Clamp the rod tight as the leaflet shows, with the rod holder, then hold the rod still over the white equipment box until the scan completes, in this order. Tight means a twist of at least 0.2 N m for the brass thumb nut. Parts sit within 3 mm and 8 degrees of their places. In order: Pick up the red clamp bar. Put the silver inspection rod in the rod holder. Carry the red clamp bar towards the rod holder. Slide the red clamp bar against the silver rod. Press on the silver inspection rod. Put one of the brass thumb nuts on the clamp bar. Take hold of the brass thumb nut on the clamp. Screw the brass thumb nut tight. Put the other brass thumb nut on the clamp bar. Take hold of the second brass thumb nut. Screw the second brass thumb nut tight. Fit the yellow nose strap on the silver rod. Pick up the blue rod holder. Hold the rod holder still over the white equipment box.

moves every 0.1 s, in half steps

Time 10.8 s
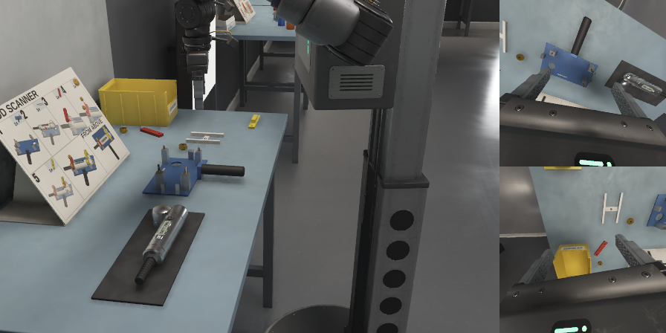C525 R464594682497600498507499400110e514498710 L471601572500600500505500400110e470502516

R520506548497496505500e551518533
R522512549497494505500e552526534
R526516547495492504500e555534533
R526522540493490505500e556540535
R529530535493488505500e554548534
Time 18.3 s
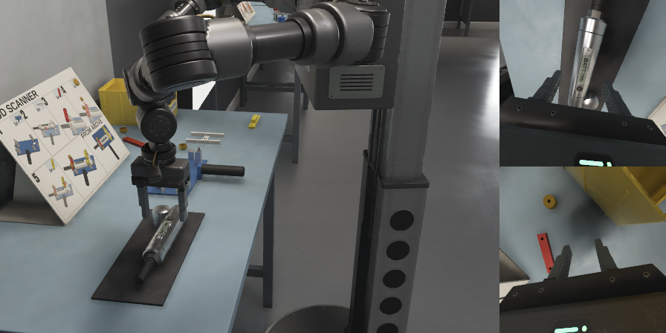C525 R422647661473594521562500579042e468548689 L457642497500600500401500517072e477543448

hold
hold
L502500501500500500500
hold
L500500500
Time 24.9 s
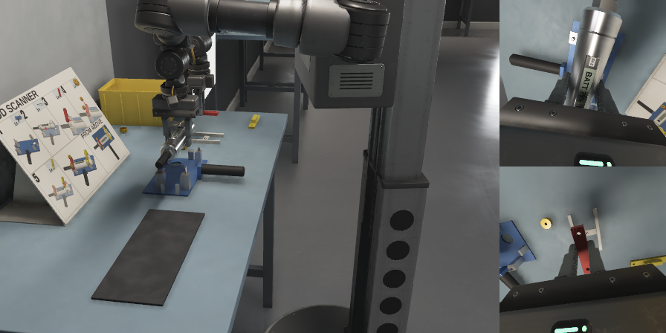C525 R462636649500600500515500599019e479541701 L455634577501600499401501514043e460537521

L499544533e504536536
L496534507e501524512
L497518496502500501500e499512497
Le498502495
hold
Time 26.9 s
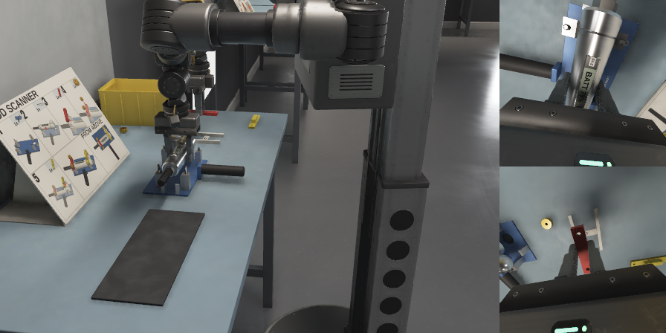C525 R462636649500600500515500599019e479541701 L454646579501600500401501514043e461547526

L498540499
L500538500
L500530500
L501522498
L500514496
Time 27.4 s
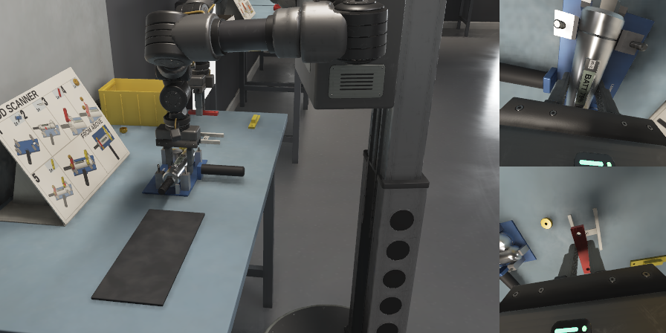C525 R462636649500600500515500599019e479541701 L454655579500600501401500514044e461554526

hold
hold
hold
L499502497497500501514
L499502497497500501513
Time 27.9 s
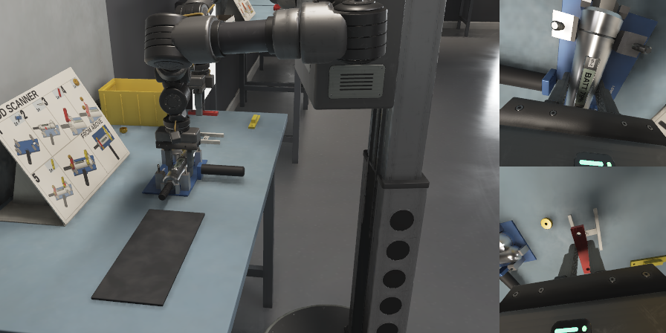C525 R462636649500600500515500599019e479541701 L454656579501600501401500514048e461555526

hold
hold
L502490501
L502476501
L501450498e496458494
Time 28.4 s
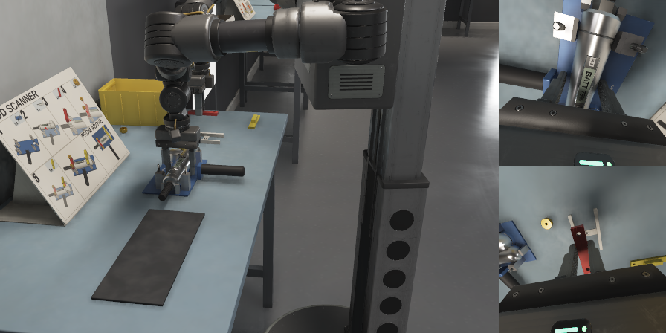C525 R462636649500600500515500599019e479541701 L454654579500600500401500514056e461553527

L500422496502498501500e493438483
R500500491 L503412477505494503540e491432453
R498500477 L509424446511488505540
R492496449e462494456 L512442414516482508540
R486496417 L513454390521476511540
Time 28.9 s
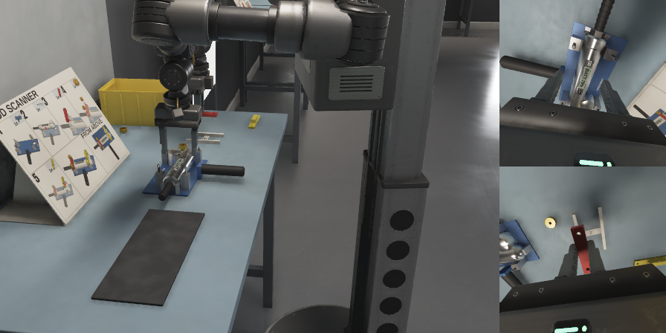C525 R461636645500600499515501599019e475541697 L455636570496600507400495507075e459540510

R484498391 L516462376526474511535
R484498377 L517464374526474511500
R484496373 L515460378525474513500
R484498373e444498377 L517462383525474513500
R484498373 L518462381525472513500e589502321
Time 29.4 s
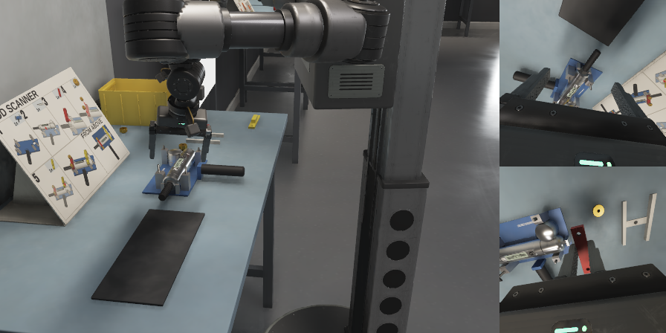C525 R457636615500600500515500599019e458542669 L459626539481595526403485482110e467538465

R484494373 L518462381526472511500e611506327
R483492370 L519460379525472513500e638512330
R483496370 L519462379525474513500e664522341
R483496370 L516460380525474513500e687528358
R485494376e500484372 L517458383525474513500e701528383
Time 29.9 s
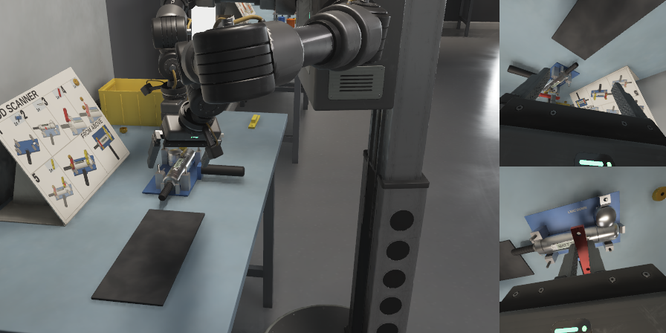C525 R452635582500600500515500599019e452542638 L463616509463584539412482456110e503542424

R484492386e506478382 L516458380525472513500e712524411
R486500408 L517464378525472513500
R488506435 L514460375527472514500
R493518470 L514458377527474514500e692524488
R495518493 L514458375525472513500e673524508
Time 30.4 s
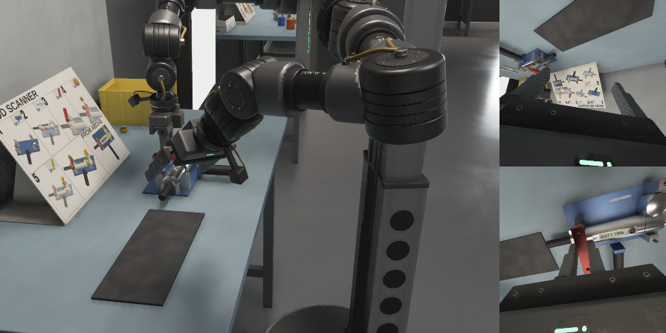C525 R449636561500600500515500599019e453541616 L468606478444569546427486433110e555547410

L514458375524472515500e647524519
R499500502 L515458373524472515500e626520526
L518462372525474513500e604516529
L518466381523476512500e580516528
L512472396521478511500e558516523
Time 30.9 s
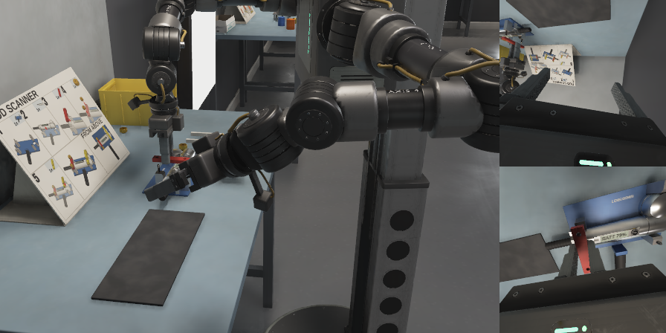C525 R449637561500600500515500599019e453542616 L472596446427553544446495416110e586552416

L506476422516482508500
L506486449511488505500
L503490472505492503500
L501496489
hold
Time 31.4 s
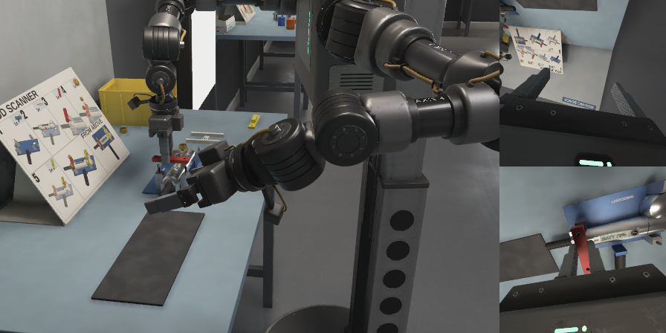C525 R449637561500600500515500599019e453542616 L473592434421545541455500411110e591554418

hold
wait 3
L501500503
hold
L501500503
hold
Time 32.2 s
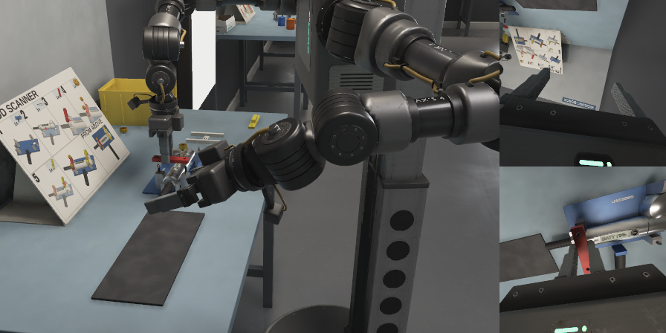C525 R449637561500600500515500599019e453542616 L473592434421546540455500411110e591554418

hold
hold
R502508501
R503514504
R503518504501498498500
R501518503
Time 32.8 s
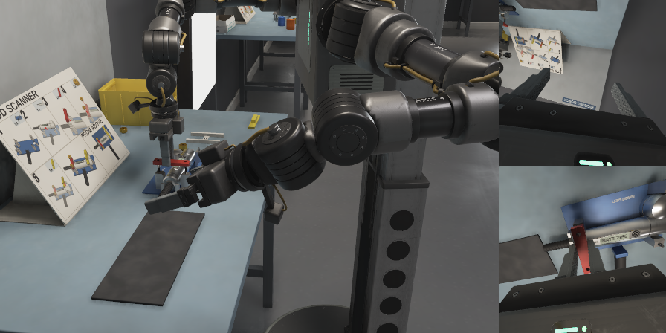C525 R449640562500600500514500599019e453543616 L473592434421546540455500411110e591554418

R500524500
R500528500
R500526500
R499520502
R497512501
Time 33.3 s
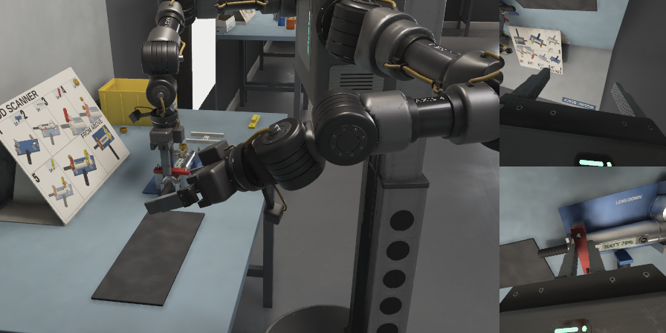C525 R449646562501600500514500599019e454548615 L473592434421546540455500411110e591554418

hold
hold
hold
R500504500500500500514
R500504500500500500511
hold
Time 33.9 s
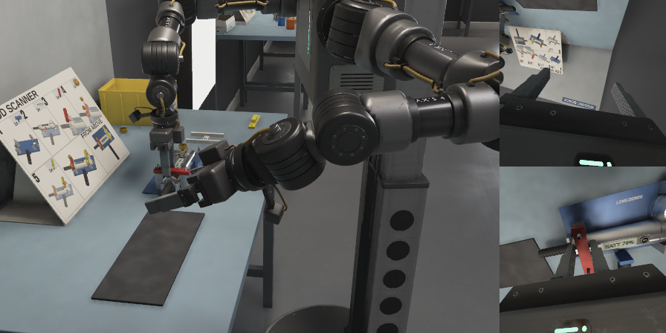C525 R449646561501600500514500599033e454548615 L473592434421546540455500411110e591554418

hold
R500502500
R500490500
R499470502
R499442506499498502500
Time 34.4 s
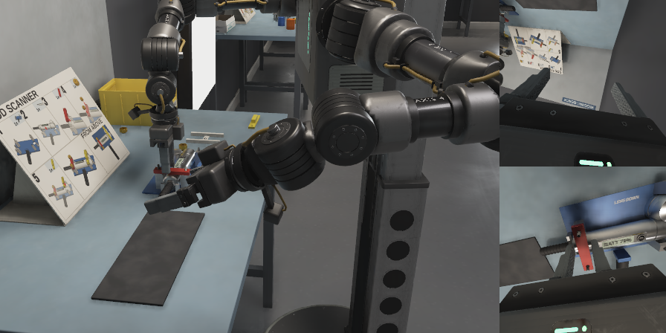C525 R449644562501600500514500599030e454546615 L473592434421546541455500411110e591554418

R499426515499494502510
R501438541500480500500e497442541
R499462572501464498500
R497484602501448498500
R498494623500438500500
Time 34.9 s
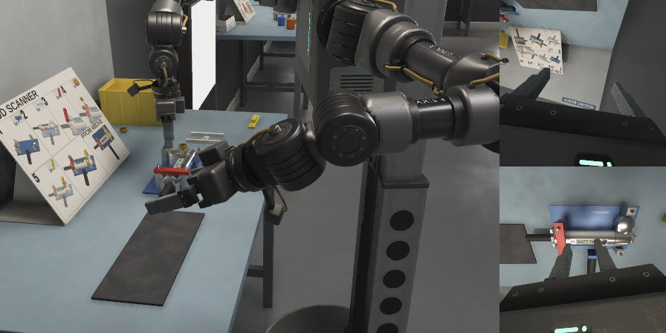C525 R449631578500600500486500599040e452534629 L473593434421545541455500411110e591554418

R502500632500434500500
R504500632500434500500
R503502625501436498500e519482613
R503504623501436498500e524484607
R500504623501434498500e532486608
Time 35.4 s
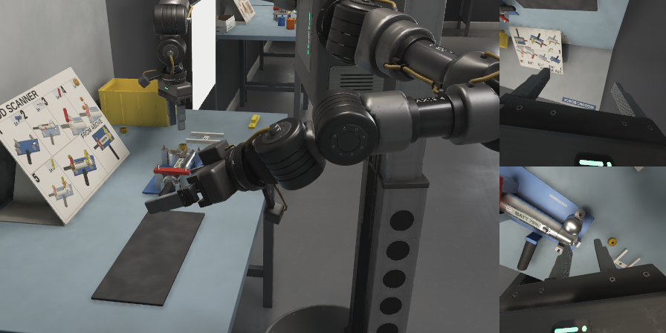C525 R449631610500600500434500575040e456530658 L473592434421545541455500411110e591554418

R496506622500436500500e538492607
R498524605500448500500e534516592
R501542581500460500500e526544572
R500566547501476498500e510562541
R499572520
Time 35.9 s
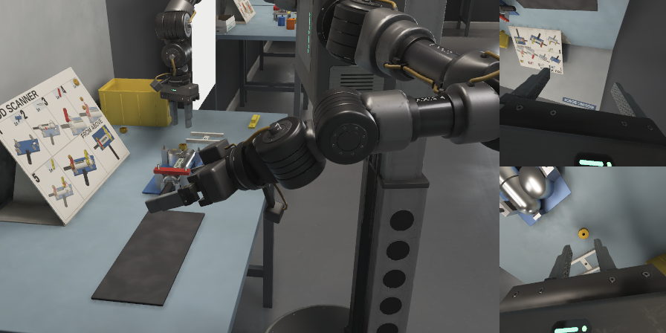C525 R449641630500600500412501547040e463536679 L473592435421546540455500411110e591554418

R498560504502498501500
R499540502
R500518500
hold
hold
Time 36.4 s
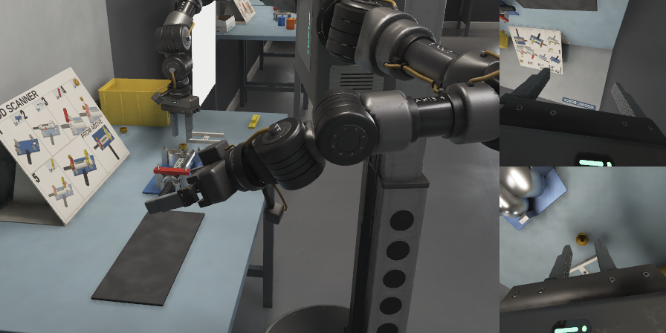C525 R449649631500600500412500547040e462543678 L473592434421546540455500411110e591554418

hold
hold
R500510500
R502522501
R504538502
R503544499498500499500
